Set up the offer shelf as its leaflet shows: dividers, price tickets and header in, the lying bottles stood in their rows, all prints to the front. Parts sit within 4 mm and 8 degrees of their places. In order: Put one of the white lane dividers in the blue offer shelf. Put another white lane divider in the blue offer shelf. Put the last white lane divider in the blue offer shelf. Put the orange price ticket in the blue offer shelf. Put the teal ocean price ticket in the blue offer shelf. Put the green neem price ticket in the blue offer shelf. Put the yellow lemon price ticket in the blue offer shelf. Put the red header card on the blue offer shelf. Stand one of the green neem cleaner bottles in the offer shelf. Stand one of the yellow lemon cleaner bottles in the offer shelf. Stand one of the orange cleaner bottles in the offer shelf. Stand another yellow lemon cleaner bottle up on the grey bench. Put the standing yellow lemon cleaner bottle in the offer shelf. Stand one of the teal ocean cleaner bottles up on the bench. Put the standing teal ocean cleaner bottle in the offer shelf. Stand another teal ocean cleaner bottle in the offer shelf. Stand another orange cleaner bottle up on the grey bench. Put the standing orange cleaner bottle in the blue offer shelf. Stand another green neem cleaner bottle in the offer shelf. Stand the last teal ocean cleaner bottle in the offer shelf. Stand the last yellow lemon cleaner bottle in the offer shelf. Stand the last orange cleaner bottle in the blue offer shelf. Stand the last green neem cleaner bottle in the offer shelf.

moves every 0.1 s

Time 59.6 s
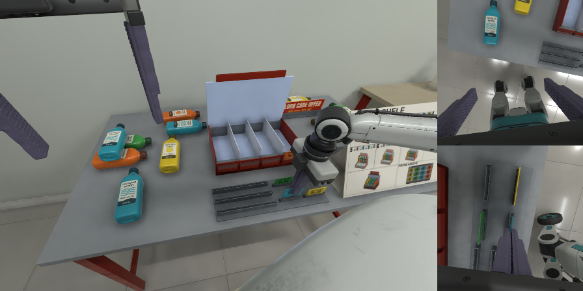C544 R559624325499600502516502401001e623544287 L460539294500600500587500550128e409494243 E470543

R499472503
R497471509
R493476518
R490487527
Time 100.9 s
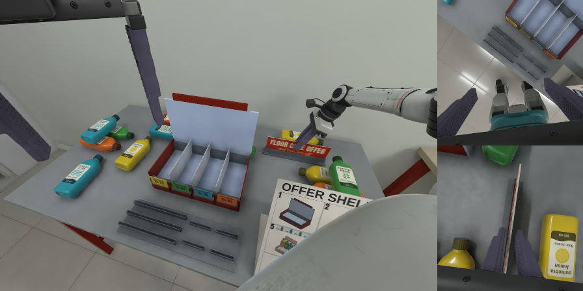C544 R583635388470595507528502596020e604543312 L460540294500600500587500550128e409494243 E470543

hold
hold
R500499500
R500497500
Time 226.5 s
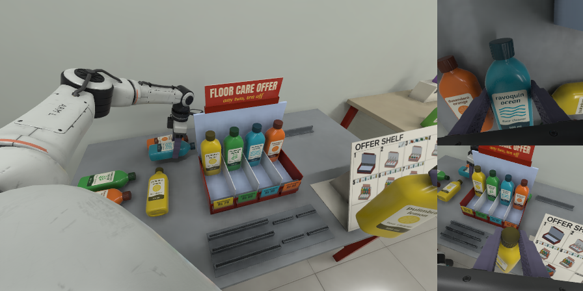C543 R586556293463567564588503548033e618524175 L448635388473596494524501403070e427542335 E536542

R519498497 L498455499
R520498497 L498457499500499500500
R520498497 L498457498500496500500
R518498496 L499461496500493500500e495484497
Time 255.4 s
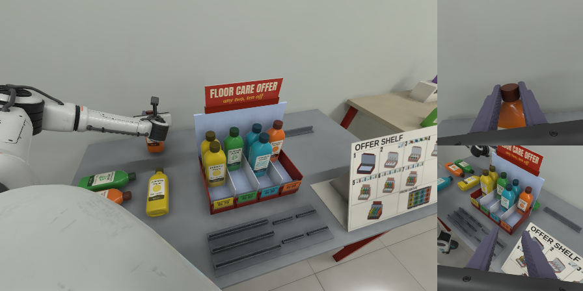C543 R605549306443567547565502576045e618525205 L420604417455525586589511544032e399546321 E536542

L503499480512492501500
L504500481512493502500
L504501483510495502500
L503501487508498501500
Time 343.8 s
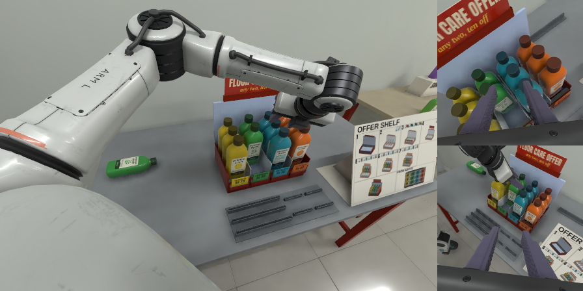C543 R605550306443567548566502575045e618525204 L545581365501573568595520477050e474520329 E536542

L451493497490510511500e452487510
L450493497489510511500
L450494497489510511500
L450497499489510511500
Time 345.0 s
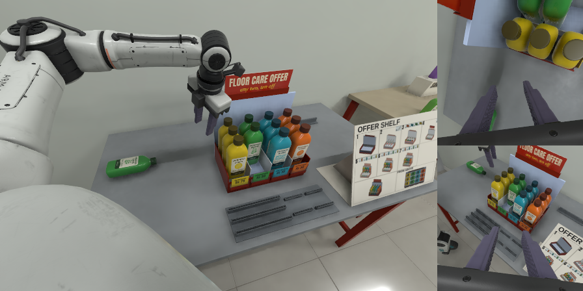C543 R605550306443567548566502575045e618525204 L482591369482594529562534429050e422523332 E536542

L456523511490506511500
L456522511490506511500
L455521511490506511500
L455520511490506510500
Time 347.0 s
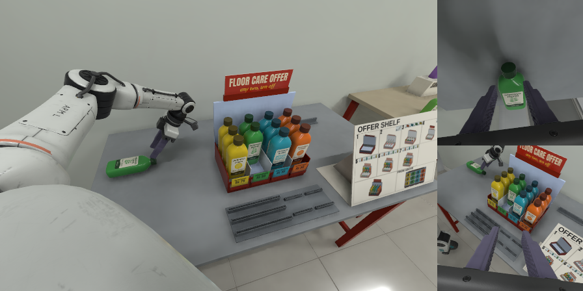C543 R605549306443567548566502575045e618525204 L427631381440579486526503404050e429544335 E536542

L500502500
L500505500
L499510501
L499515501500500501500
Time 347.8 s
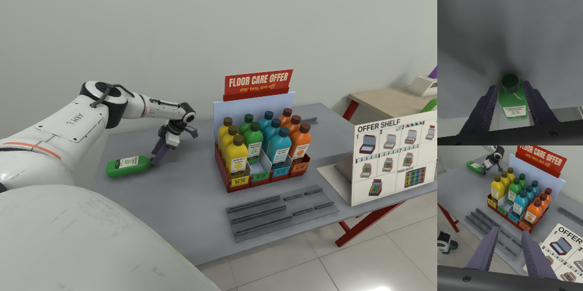C543 R605549306443567548566502575045e618525204 L425642381439578486527504404050e433550335 E536542

L495513499
L496510499
L497507499
L498504500
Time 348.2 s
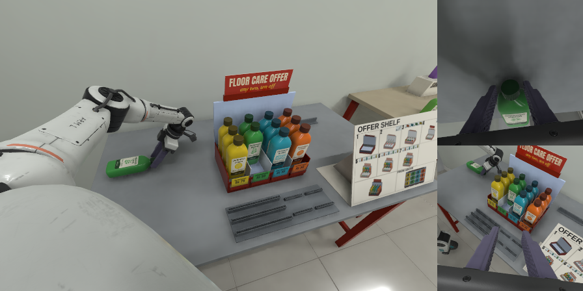C543 R605549306443567548566502575045e618525204 L423646380439578486527504404050e433552335 E536542

L499502500
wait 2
L500500500500500500460
L500500500500500500460
L500500500500500500460
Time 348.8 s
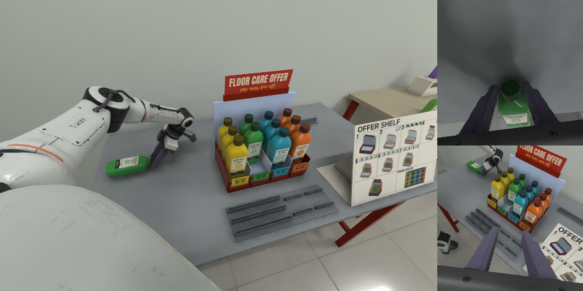C543 R605549306443567548566502575045e618525204 L423646380440578486527504404040e433553335 E536542

hold
L500500500500500500467
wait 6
L500498500500500499500
L500495500501500497500
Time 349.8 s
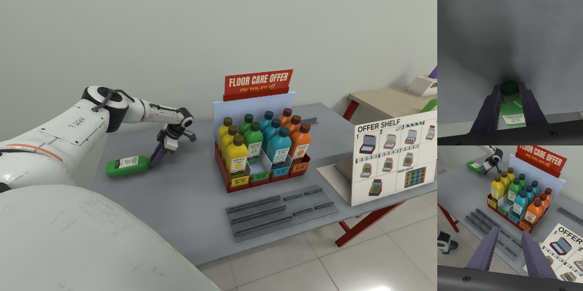C543 R605549306443567548566502575045e618525204 L423646380440579487526504404032e432552335 E536542

L500490500502500494500
L501486499503500491500
L502481499503500488500
L505477498503500486500
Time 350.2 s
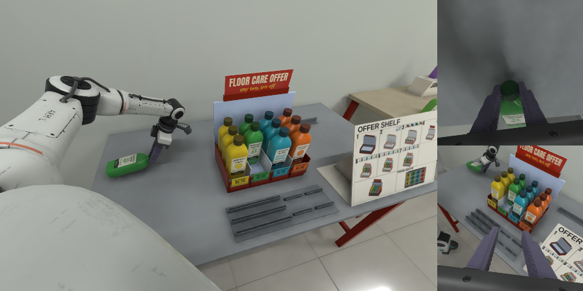C543 R605549306443567548566502575045e618525204 L424639380453588491526504404032e420546333 E536542

L507476498504499485500
L509475497504499485500
L510476497504500485500
L510477497504500486500
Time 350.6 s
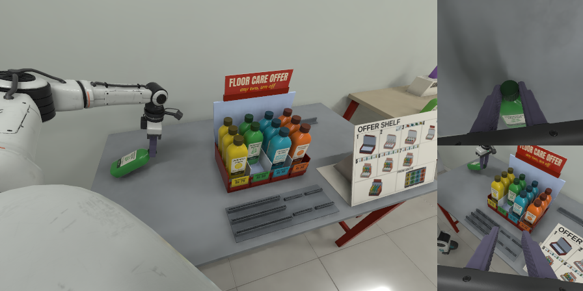C543 R605549306443567548566502575045e618525204 L428629379475597497527504404032e404540325 E536542

L511478497504499486500
L512479496503499486500
L512480496503499487500
L512480497504499487500
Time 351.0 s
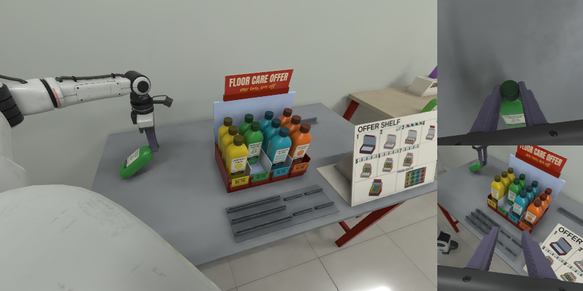C543 R605549306443567548566502575045e618525204 L433620377497600503530504405033e393540316 E536542

L512481496504499486500
L512482496504498486500
L511483495504498487500
L510485495504498487500
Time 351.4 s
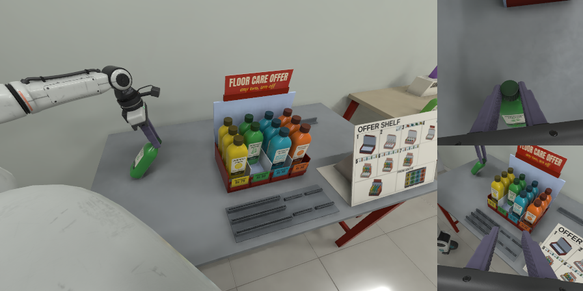C543 R605549306443567548566502575045e618525204 L438613376519598511533504406032e385541307 E536542

L509486495504498486500
L507487494504498486500
L505489493505498486500e486510476
L504490493505498487500
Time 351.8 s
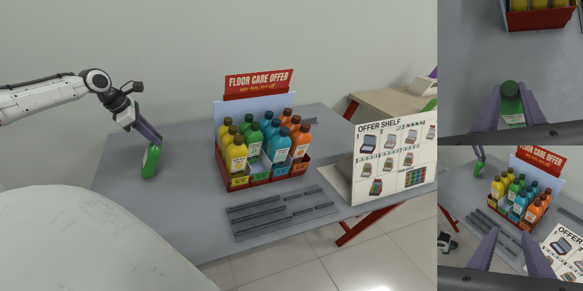C543 R605549306443567548566502575045e618524204 L441608373539590519537503407032e378543297 E536542

L502492493504499488500
L501494494504499489500
L499496495502499493500
L499497496501499496500
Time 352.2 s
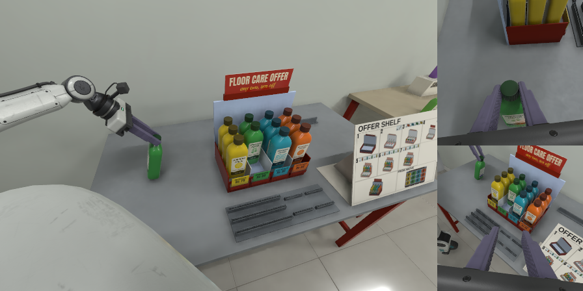C543 R605549306443567548566502575045e618525205 L442606371551583524539502408032e374546288 E536542

hold
hold
L500499500
hold
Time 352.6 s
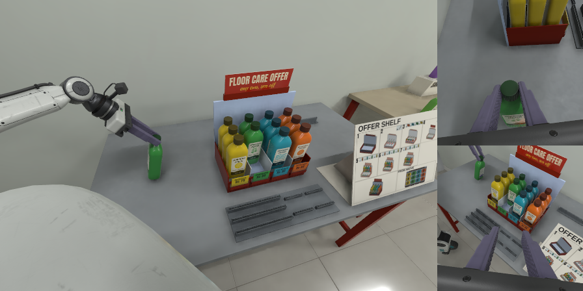C543 R605549306443567548566502575045e618525204 L442606371552582524539502408032e374547287 E536542

L500498500
L502495500
L505490500500501499500
L510482501501501498500
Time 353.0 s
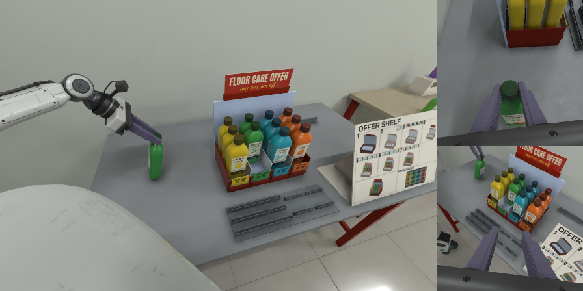C543 R605549306443567548566502575045e618525204 L443603371553582523538502408032e374546287 E536542

L515474502
L522468502501500498500
L529465502502500496500
L537468503502501496500
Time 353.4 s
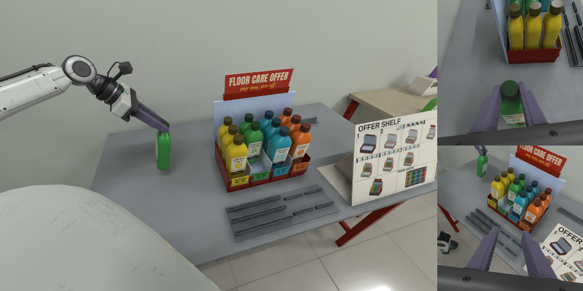C543 R605549306443567548566502575045e618525204 L454590372556579525538502408032e375545291 E536542

L542474503501501497500
L545477504501500498500
L545478502
L542479492501498499500
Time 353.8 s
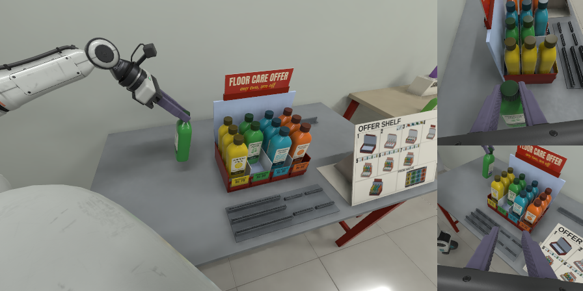C543 R605549306444567548566502575045e618525204 L473580373558577526538502408032e381542302 E536542

L537482481500496499500
L533484473500492500500
L530486470499487501500
L526488471499484501500
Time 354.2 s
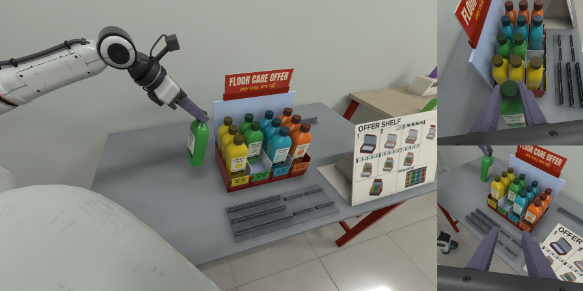C543 R605549306443567548566502575045e618525204 L488574361552578534552503415032e385540307 E536542

L523489474499484500500
Re500500499 L521490476499484500500e519485520
L520491477498483501500
L519490478498483501500
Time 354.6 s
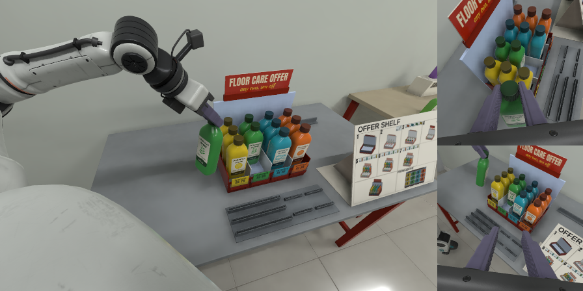C543 R605549306443567548566502575045e618525204 L497571351541579545572503430032e393534316 E536542

L520492478498483500500
L521491478499483500500
L521491478499483500500
L525493480500483500500
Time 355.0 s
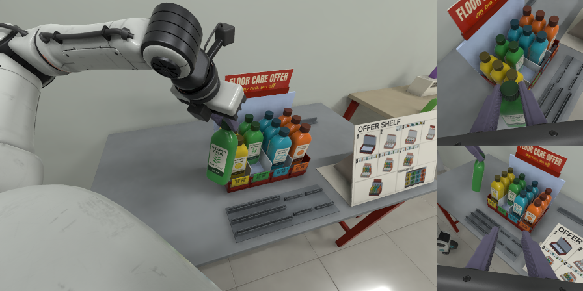C543 R605549306444567548566502575045e618525204 L506568342528580553587502451032e412524327 E536542

L530495485500483500500e564471516
L534499493500483500500
L537502500501483499500
L539504502501483499500
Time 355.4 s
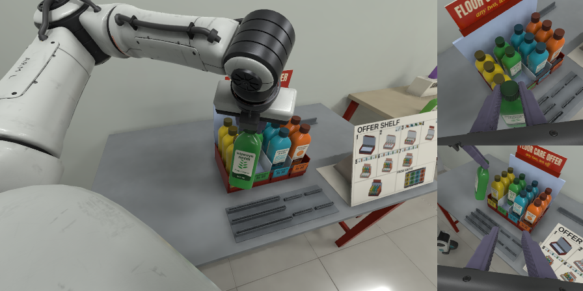C543 R605550306444567548566502575045e618525204 L521569340513579559597502476032e441515333 E536542

L539504503502483499500
L539504504503484499500e559494489
L537504505503485499500e554488482
L526502510504486499500
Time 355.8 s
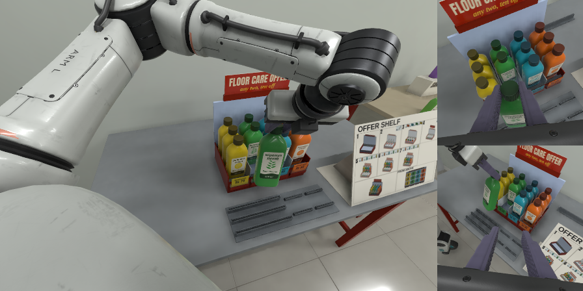C543 R605549306443567548566502575045e618525204 L537571342498577564600503501032e467511328 E536542

L513500515504488499500
L502501517504491499500e512501496
L497500516504494500500
L497499512503496500500
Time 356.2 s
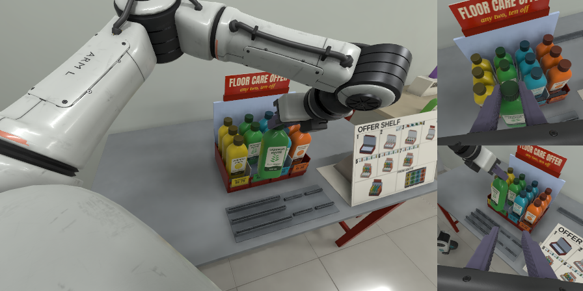C543 R605549306443567548566502575045e618525204 L539572349490573568599502513032e474511326 E536542

L498499507
L499498503500499500500
hold
L500498499
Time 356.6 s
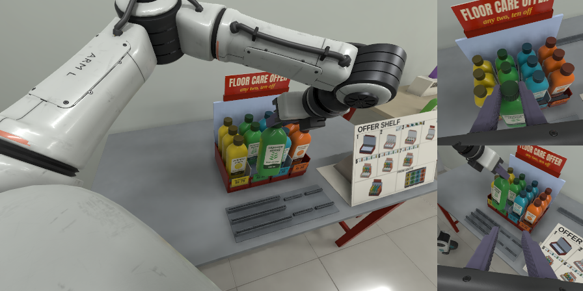C543 R605550306443567548566502575045e618525204 L538572351488573568599502515032e474512326 E536542

L500498499501500500500
L500499499
hold
hold
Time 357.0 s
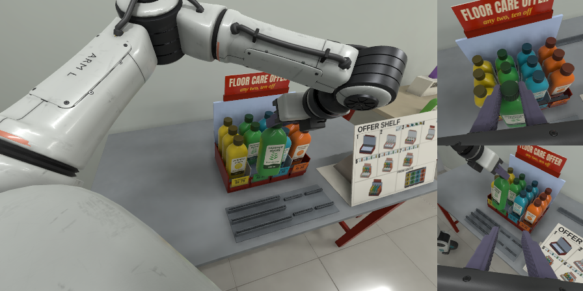C543 R605550306443567548566502575045e618525204 L538572351488572568599501515032e475512326 E536542

L500498501500499500500
L499498503501498500500
L498499506503497501500
L497499508504496501500
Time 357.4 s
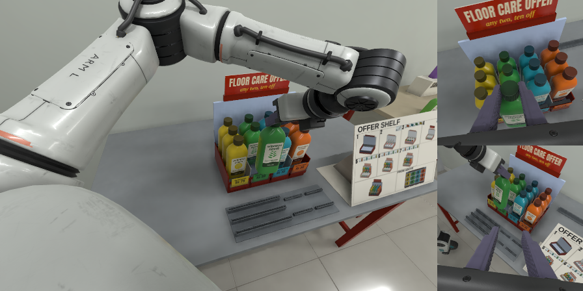C543 R605550306443567548566502575045e618525204 L538572353485570570598502519032e475512325 E536542

L497499511505495501500e505497496
L496500513505495501500e506495495
L494502517505495501500e505495495
L494505519505496501500
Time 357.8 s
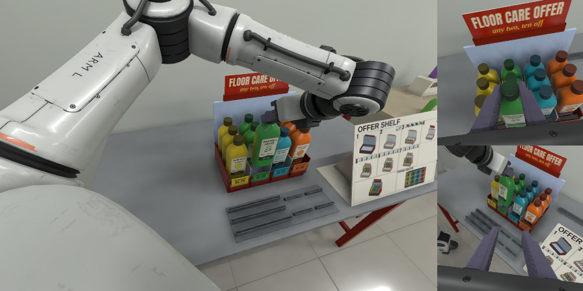C543 R605549306443567548566502575045e618525204 L535573360479564574596502527032e478511324 E536542

L494511517504497501500
L496517513502498501500
L498521507501499500500e504510502
L499524502
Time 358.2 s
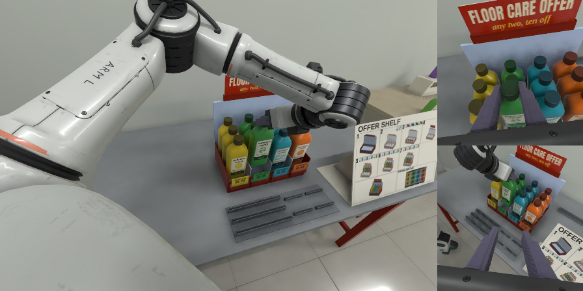C543 R605549306443567548566502575045e618525204 L534581365477562575596501529032e479514325 E536542

L500524499
L500524499
L501520499
L500516499
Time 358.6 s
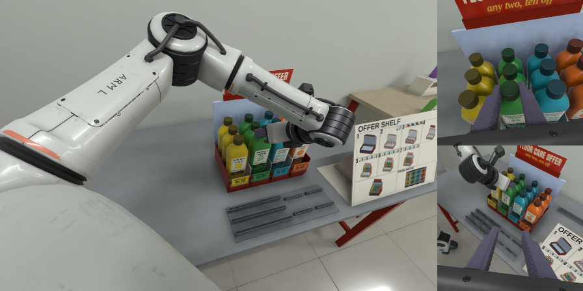C543 R605549306443567548566502575045e618525204 L534591365477562575596501529032e481520326 E536542

L500510499
L500505499
L500501499
hold
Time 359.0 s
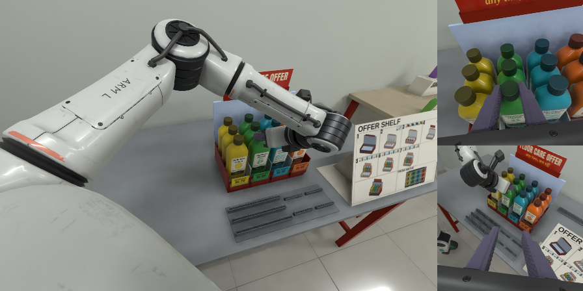C543 R605549306443567548566502575045e618525204 L534594365477562575596501529032e482522326 E536542

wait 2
L500498500501500501500
Le503497498
L501500500501500500500
L501500499
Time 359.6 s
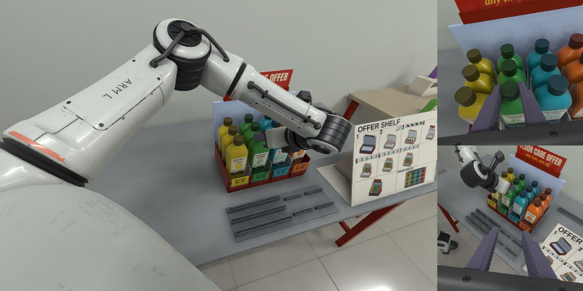C543 R605549306443567548566502575045e618525204 L534595365476562575596501529032e482522326 E536542

hold
hold
L500500500500500500520
hold
hold
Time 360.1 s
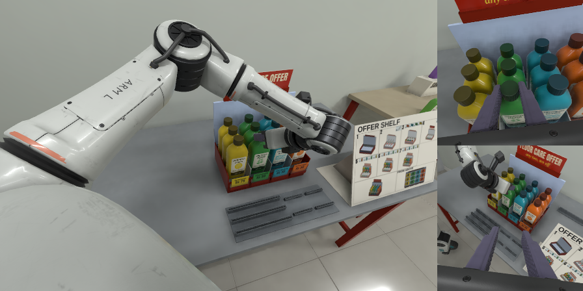C543 R605549306443567548566502575045e618525204 L534595365476562575596501529032e482523326 E536542

hold
hold
hold
hold
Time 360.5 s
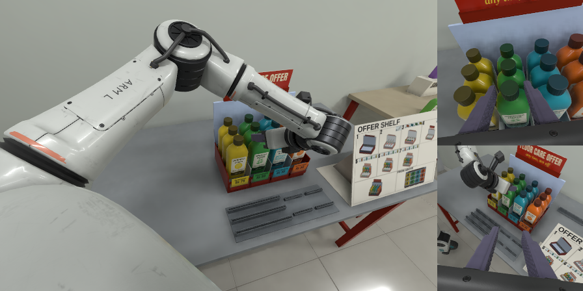C543 R605549306443567548566502575045e618525204 L534595365477562575596501529052e482523326 E536542

hold
R500500500500500500540 L500496497499500500500
R500500500500500500540 L501491493498500500500
R500500500500500500540 L504482486496500499500
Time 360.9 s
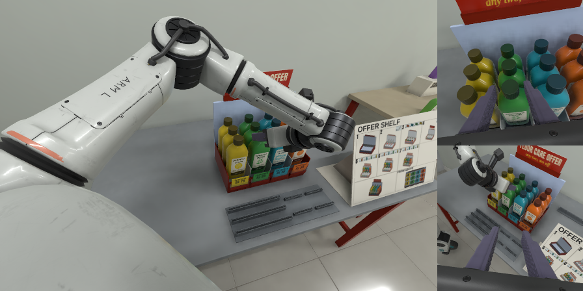C543 R605549306443567548566502575046e618525204 L535592363477563574596502529052e482522326 E536542

R500500500500500500540 L504476481494501498500
R500500500500500500540 L494476484493506499500
R500500500500500500540 L483480490493511500500e464479508
R499499500500500500531 L475485495493514500500
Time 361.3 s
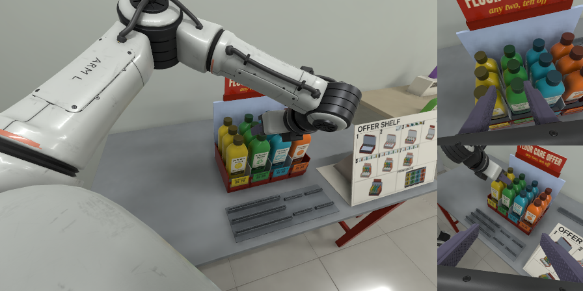C543 R605549306443567548566502575127e618525205 L531582357486571569598502517052e473514327 E536542

L472487498494515500500
L472489498494516501500
L472490498495516501500
L471490499495515501500
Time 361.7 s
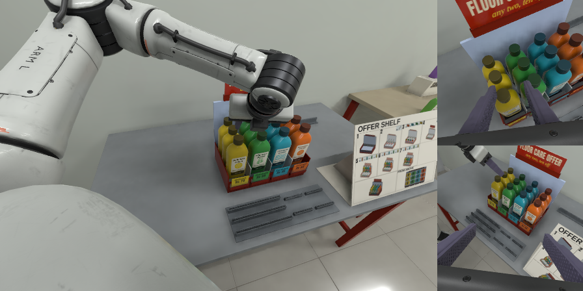C543 R605549306443567548566502575128e618525205 L518578355503576565600503492052e449510331 E536542

L471490499495515500500
L470491498495516500500e440506493
L469492498496516501540
L469493498498516500540
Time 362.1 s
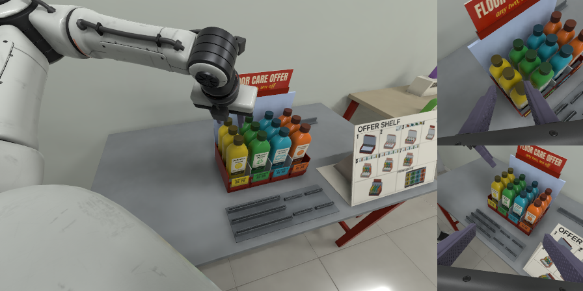C543 R605549306443567548566502575128e618525205 L505574355518580558595502468052e422513328 E536542

L469494498499517500540
L468495499500517500540
L468497499501516499540
L467498499501516499537
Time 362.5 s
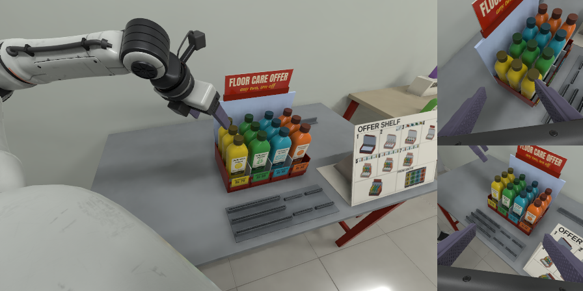C543 R605549306443567548566502575128e618525204 L491572354533579552583501445093e397527318 E536542

L467498498501517499500
L467497498501517499500
L467497498502516500500
L467497498502516500500
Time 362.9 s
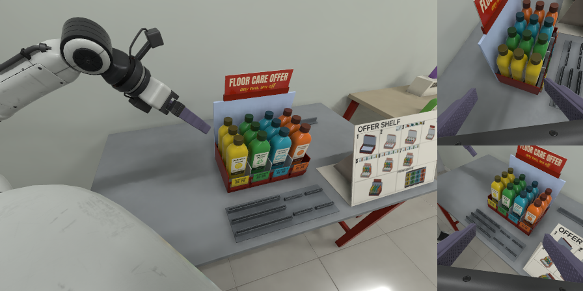C543 R605549306443567548566502575128e618525205 L477570353547577543567501426128e381546302 E536542

L467498497501517499500e488536469
L466497497501517499500
L467497498502516499500
L472498499502514500500
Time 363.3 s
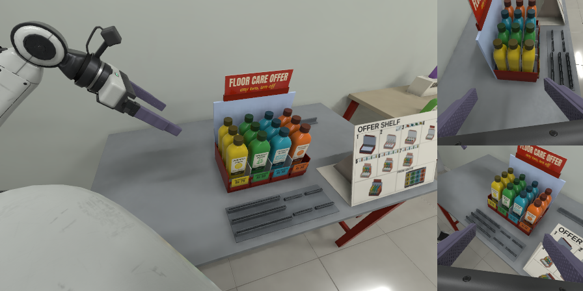C543 R605549306443567548566502575128e618525204 L463569351558575532546502411128e377560289 E536542

L478499499501511500500
L485500499500507500500
L491500500500504501500
L496500500500502501500
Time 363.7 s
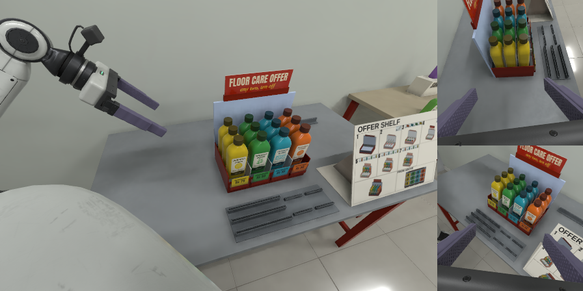C543 R605549306443567548566502575128e618525204 L457569351561575526537502407128e377562286 E536542

hold
hold
L500500500
hold
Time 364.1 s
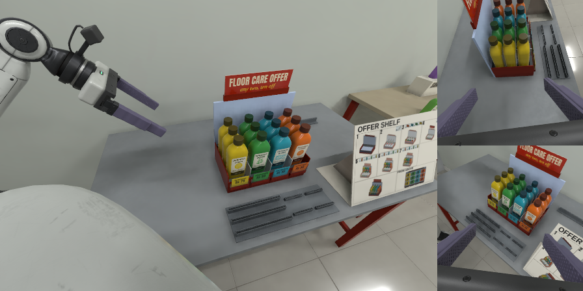C543 R605549306443567548566502575128e618525204 L457569351561575526537502407128e376562286 E536542

hold
hold
hold
hold
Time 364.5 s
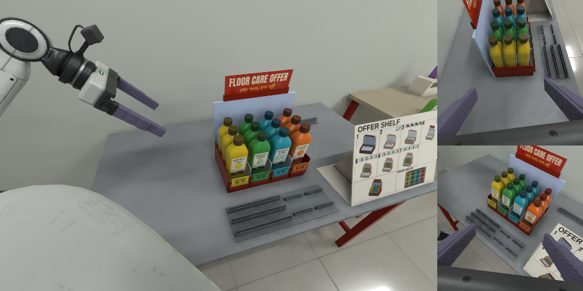C543 R605549306443567548566502575128e618525204 L457569351561575526537502407128e376562287 E536542

done
